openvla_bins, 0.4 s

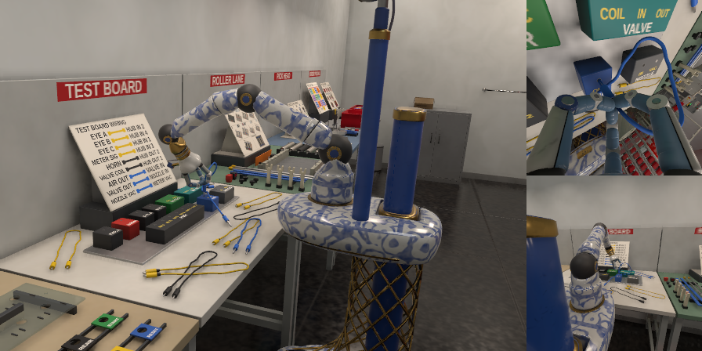R -229 29 1797, 43 70 57, 65 -68 34, 1, tips 0 -7 131, 8 2 136, -10 1 136. Base. Camera 597, 5 -97 -25

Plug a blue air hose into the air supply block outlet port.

127 128 128 128 128 129 6 128 129 127 127 127 126 130 127 126 128 128 128
